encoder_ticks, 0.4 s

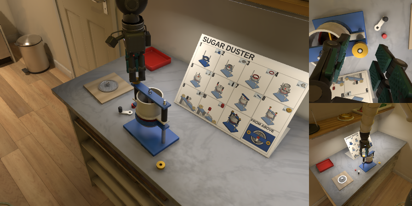R joints 142 -15 -30 126 54 -37 171, 567 -372 238, 0 0 -100, 83 55 0, 44. Torso joints 773. Base. Camera -47 -655 680, 72 25 -65, 33 -94 0
3659,1880,1702,3483,2664,1625,3998,44,773,0,0,2048

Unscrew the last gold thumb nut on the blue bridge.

3646,1891,1710,3482,2676,1642,3988,44,773,0,0,2048
